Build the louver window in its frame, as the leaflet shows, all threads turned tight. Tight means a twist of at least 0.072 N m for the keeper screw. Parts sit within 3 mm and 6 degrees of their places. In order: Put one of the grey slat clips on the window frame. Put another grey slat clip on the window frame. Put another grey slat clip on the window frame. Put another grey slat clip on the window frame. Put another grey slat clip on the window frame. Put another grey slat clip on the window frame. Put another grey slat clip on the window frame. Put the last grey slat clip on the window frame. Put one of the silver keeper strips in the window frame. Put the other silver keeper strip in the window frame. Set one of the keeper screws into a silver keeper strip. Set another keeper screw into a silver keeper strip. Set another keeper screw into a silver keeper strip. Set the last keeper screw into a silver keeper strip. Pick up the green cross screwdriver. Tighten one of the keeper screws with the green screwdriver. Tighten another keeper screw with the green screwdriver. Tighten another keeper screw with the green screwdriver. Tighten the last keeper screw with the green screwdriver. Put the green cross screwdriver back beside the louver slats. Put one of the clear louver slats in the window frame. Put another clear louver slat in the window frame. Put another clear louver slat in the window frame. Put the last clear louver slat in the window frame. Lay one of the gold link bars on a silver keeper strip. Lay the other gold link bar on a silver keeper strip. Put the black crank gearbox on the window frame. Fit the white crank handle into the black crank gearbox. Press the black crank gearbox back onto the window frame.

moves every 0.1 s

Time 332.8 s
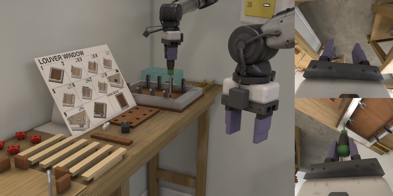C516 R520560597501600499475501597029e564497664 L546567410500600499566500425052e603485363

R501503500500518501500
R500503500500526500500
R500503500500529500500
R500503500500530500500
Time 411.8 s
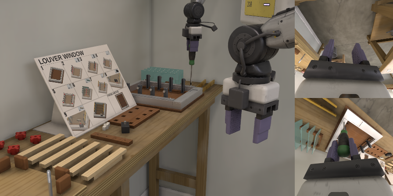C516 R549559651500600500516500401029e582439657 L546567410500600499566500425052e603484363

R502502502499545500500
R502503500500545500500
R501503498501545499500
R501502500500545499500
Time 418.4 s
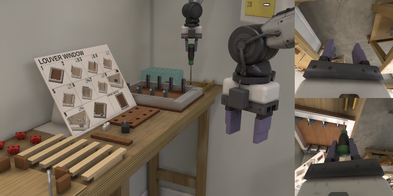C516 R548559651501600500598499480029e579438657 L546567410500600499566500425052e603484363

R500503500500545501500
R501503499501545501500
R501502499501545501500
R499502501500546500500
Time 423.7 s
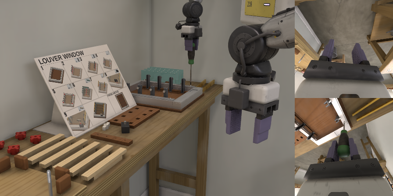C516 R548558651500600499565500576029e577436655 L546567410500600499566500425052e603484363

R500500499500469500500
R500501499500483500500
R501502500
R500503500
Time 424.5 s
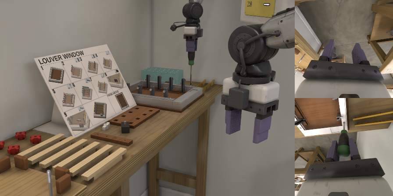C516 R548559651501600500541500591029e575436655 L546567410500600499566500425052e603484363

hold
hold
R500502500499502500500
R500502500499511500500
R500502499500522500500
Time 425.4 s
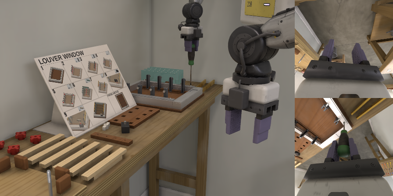C516 R548560651501600500586499551029e578437656 L546567410500600499566500425052e603484363

R501503499500545501500
R500503501499545500500
R499503501499546500500
R499502500500546500500
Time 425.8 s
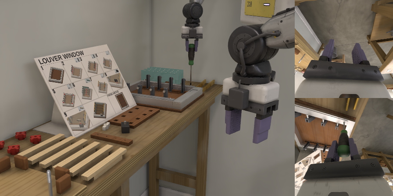C516 R548560651501600499599499488029e581439657 L546567410500600500566500425052e603484363

R499502499501545500500
R501502500500545501500
R501503501500545501500
R500502501500545500500
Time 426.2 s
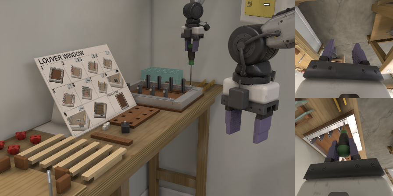C516 R548560651500600500571499430029e583440658 L546567410500600500566500425052e603484363

R500502501500546500500
R500502500501546500500
R500502500501545500500
R500502500501545500500
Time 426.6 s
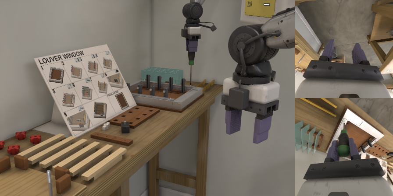C516 R548560651501600500513500401029e585441658 L546567410500600499566500425052e603484363

R502502501500546501500
R502503500501545501500
R501502499501545500500
R501502499501545500500
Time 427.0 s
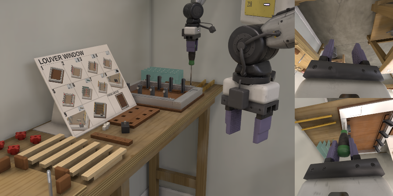C516 R549560651501600500450500414029e587442659 L546567410500600499566500425052e603484363

R501502501500546500500
R501502501500546500500
R500503501500545499500
R500503499501545499500
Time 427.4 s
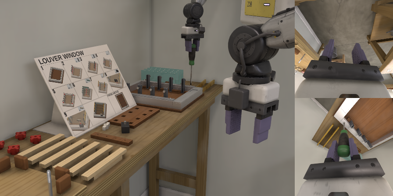C516 R549560651501600499407500463029e590443659 L546567410500600499566500425052e603484363

R500502499501545499500
R501502499501545500500
R502503500500541500500
R502503500500534500500
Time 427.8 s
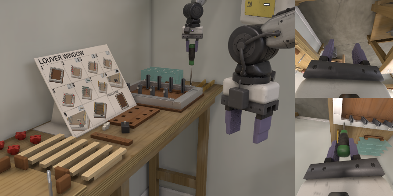C516 R549560651501600499403501525029e591444660 L546567410500600499566500425052e603484363

R500503500500523499500
hold
hold
hold
R501500500
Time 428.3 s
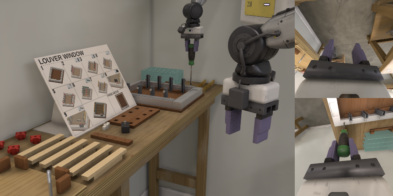C516 R549560651501600499410501543029e592445660 L546567410500600499566500425052e603484363

R501498500
R501497500
R502496500500497500500
R501497500500487500500
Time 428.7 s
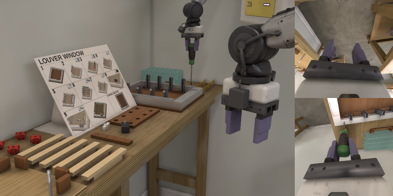C516 R549559651501600499409501542029e592444659 L546567410500600499566500425052e603484363

R500499500500477500500
R500500500500463500500
R500500500500453500500
R499500500500448500500
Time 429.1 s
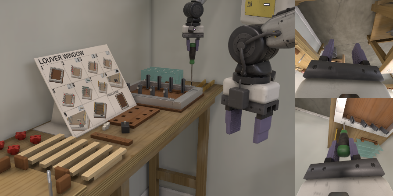C516 R549558651501600500400501492029e591443659 L546567410500600499566500425052e603484363

R499500500500447500500
R499500502499447500500e497498499
R499500502499447500500
R500499501500446501500
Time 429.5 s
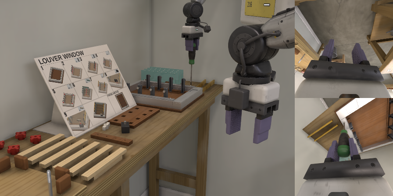C516 R549559651501600500435500424029e589442658 L546567410500600499566500425052e603485363

R500499500500446501500
R499500500500447500500
R499500500500447500500
R499500500500446500500
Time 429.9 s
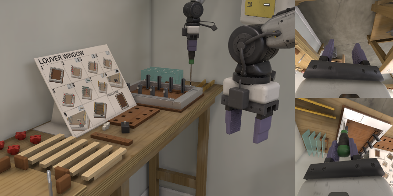C516 R549559651500600500508500400029e586440658 L546567410500600499566500425052e603484363

R499500500500446500500
R499500499500447500500
R500499499500449500500e496497499
R500499499500458500500
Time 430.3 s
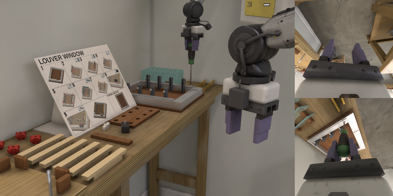C516 R548559651500600500569500428029e583438657 L546567410500600499566500425052e603484363

R500500500500469500500
R500502500500483500500
R500503500500494500500
R500503500
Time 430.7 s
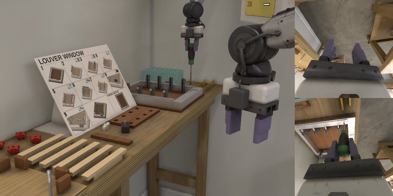C516 R548559651500600500591500460029e582439657 L546567410500600499566500425052e602484363

R500503500
hold
hold
hold
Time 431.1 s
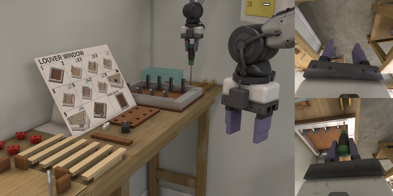C516 R548560651500600500592500460029e582439657 L546567410500600499566500425052e602484363

hold
hold
R499502500500501500500
R499502500500503500500
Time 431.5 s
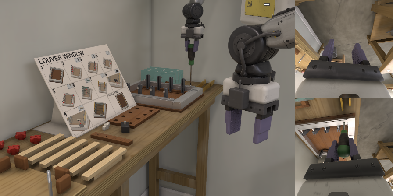C516 R548560651501600500591499459029e582439657 L546567410500600499566500425052e602484363

R501502500500505501500
R501502500500506501500
R499502500500508500500
R499502501500509500500
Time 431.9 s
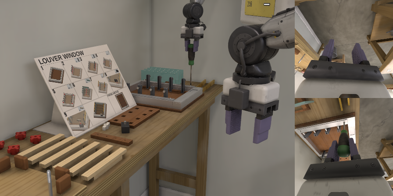C516 R548560651501600500588499452029e582439657 L546567410500600499566500425052e602484363

R501502501500508501500
R501502501500508501500
R499502501500508500500
R499502501500509500500
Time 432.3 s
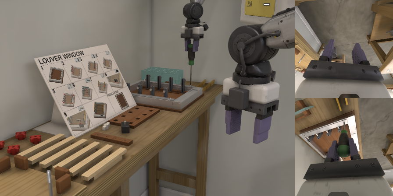C516 R548560651500600499582499443029e583440658 L546567410500600499566500425052e602484363

R499502499501509500500
R501502499501508501500
R501502501500508501500
R501502501500508501500
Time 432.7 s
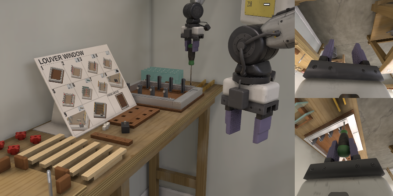C516 R549560651500600499574500433029e583440658 L546567410500600499566500425052e602484363

R499502499501509500500
R499502499501509500500
R499502501500508500500
R501502501500508501500
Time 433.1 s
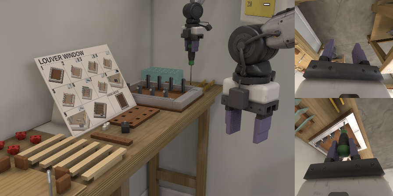C516 R548560651501600500565499424029e583440658 L546567410500600499566500425052e603484363

R501502501500508501500
R499502501500508500500
R499502501500509500500
R499502500501509500500
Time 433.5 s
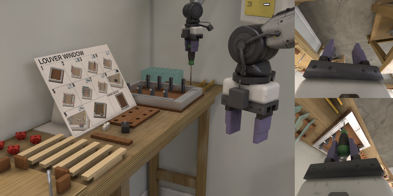C516 R548560651501600499556499417029e584440658 L546567410500600499566500425052e603484363

R501502500501509501500
R501502500501508501500
R499502501500508500500
R499502501500508500500
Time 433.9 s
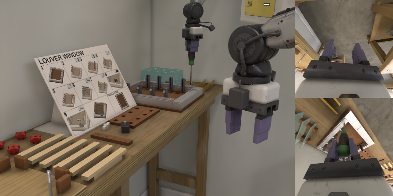C516 R549560651500600500547500412029e584440658 L546567410500600499566500425052e603484363

R501502500501509501500
R501502500501509501500
R499502501500508500500
R500502501500508500500
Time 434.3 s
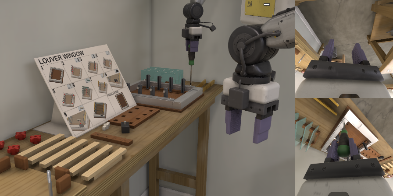C516 R548560651501600499535499406029e585441658 L546567410500600499566500425052e603484363

R499502500501508500500
R499502500501509500500
R500502500501509500500
R501502501500508501500
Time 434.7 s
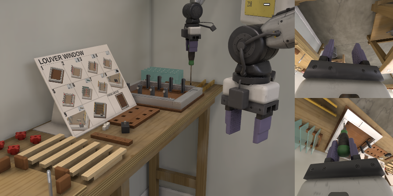C516 R548560651501600500525499403029e585441658 L546567410500600499566500425052e603484363

R501502501500508501500
R500503500501509500500
R500502500501508500500
R500502500501508500500
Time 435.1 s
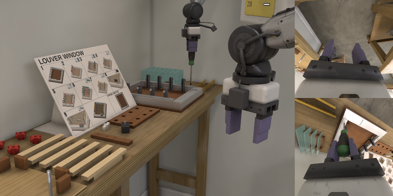C516 R548560651501600500512500401029e585441658 L546567410500600499566500425052e603484363

R500502502500509500500
R500502502500509500500
R500502500501508500500
R500502500501508500500
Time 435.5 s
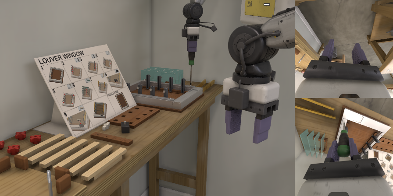C516 R548560651501600499500499400029e586441658 L546567410500600499566500425052e603484363

R500502500501508500500
R501502500501508501500
R502503500501508501500
R500502502500509500500
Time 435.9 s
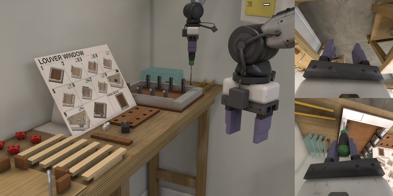C516 R549560651500600500489500401029e586441658 L546567410500600499566500425052e603484363

R500502502500509500500
R500502500501508500500
R500502500501508500500
R500502500501509500500
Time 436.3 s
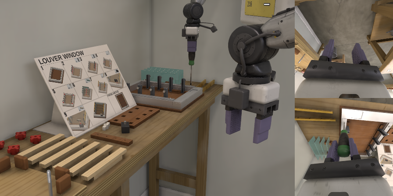C516 R549560651501600499477500403029e587442659 L546567410500600499566500425052e603484363

R500503500501509500500
R500503500501508500500
R500502500501508500500
R500502500501508500500
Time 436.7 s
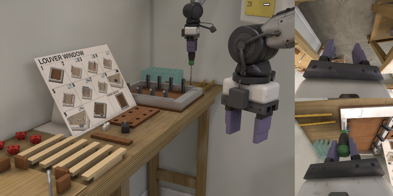C516 R549560651501600500465500406029e587442659 L546567410500600499566500425052e603484363

R500502502500508500500
R500502502500506500500
R502502500501504501500
hold
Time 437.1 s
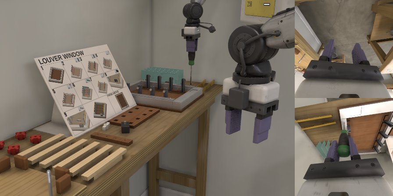C516 R549560651500600500458500409029e587442659 L546567410500600499566500425052e603484363

hold
hold
hold
R499502500501502499500
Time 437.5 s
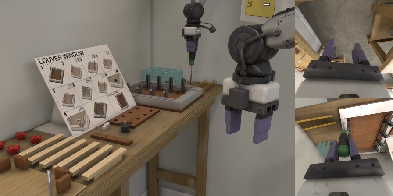C516 R549560651500600500457500410029e587442659 L546567410500600499566500425052e603484363

R499503500501503499500
R501502502500505500500
R500502502500507500500
R501502500501507500500
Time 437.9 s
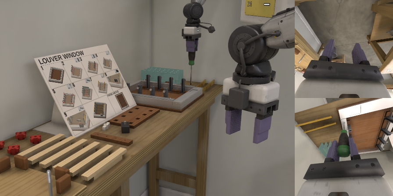C516 R549560651501600499450500413029e588442659 L546567410500600499566500425052e602484363

R501502500501507500500
R501503500501508500500
R499502500501508499500
R501502500501508500500
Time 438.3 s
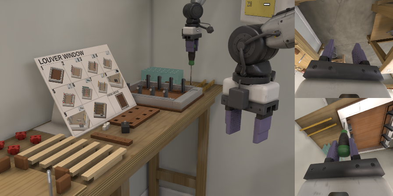C516 R549560651501600500441500419029e588442659 L546567410500600499566500425052e603484363

R501502502500508500500
R501502502500508500500
R499503500501508499500
R501502500501508500500
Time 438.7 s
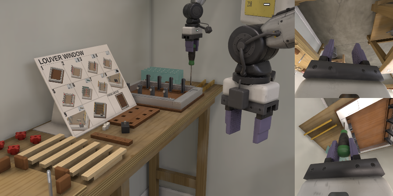C516 R549560651501600499432500426029e588442659 L546567410500600499566500425052e603484363

R501502500501507500500
R501502500501507500500
R500503500501508499500
R501503500501508500500
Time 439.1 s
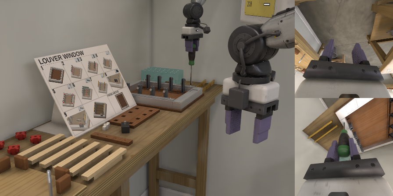C516 R549560651501600500425500434029e588443659 L546567410500600499566500425052e603484363

R501502500501508500500
R501502500501508500500
R500502501500508499500
R501503501500507500500
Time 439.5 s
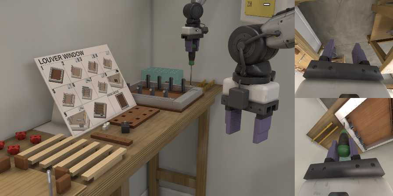C516 R549560651501600499418500442029e589443659 L546567410500600499566500425052e603484363

R501503500501507500500
R501502500501508500500
R500502500501508499500
R500502501500508499500
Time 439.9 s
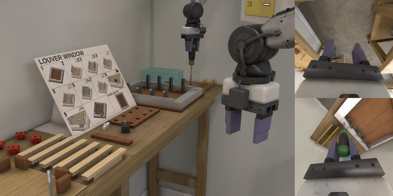C516 R549560651501600500413500450029e589443659 L546567410500600499566500425052e603484363

R501503501500508500500
R501503500501508500500
R501502500501507500500
R502502500501507500500
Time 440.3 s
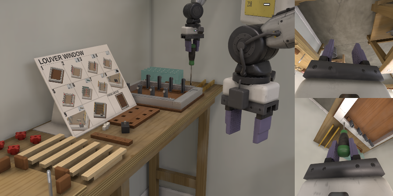C516 R549560651500600499408500461029e589443659 L546567410500600499566500425052e603484363

R501502499501508500500
R500503499501508499500
R500502501500508499500
R502502501500508500500
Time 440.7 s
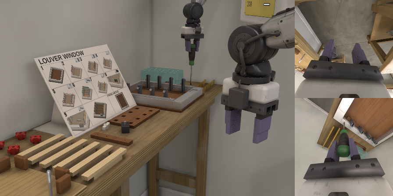C516 R549560651500600499404500472029e590443659 L546567410500600499566500425052e603484363

R502503501500508500500
R500503499501508499500
R500502499501508499500
R500502501500507499500
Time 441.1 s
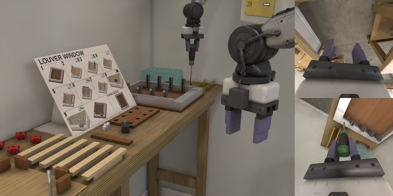C516 R549560651500600500402500482029e590444659 L546567410500600499566500425052e603484363

R502503501500507500500
R502503499501508500500
R500502499501508499500
R500502500500508499500
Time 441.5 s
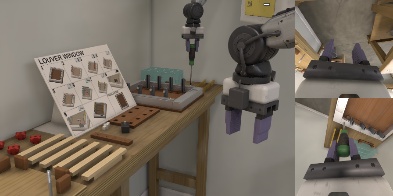C516 R549560651500600500400500492029e590444659 L546567410500600499566500425052e603484363

R500503500500508499500
R502503500500508500500
R502503500500508500500
R502502500500508500500
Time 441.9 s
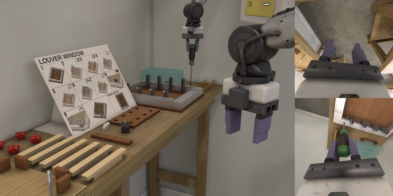C516 R549560651500600499400500504029e591444660 L546567410500600499566500425052e602484363

R500502499501507499500
R500503498501507499500
R500503500500508499500
R502503500500508500500
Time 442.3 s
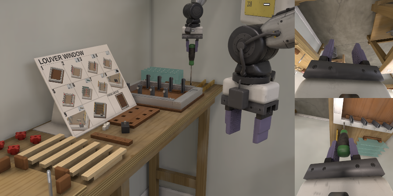C516 R549560651501600500401501513029e591444660 L546567410500600499566500425052e603484363

R502502500500508500500
R502502500500508500500
R500503500500508499500
R500503500500508499500
